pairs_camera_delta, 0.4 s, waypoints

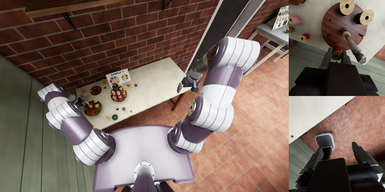R 296 -42 728, 0 51 86, 100 -8 5, 94. L -558 101 907, 0 50 86, 62 68 -39, 31. Base. Camera 1738, 0 -51 -86

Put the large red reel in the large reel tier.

R: position x=+0 y=+0 z=+0 | L: position x=+0 y=+13 z=+21 grip=-10
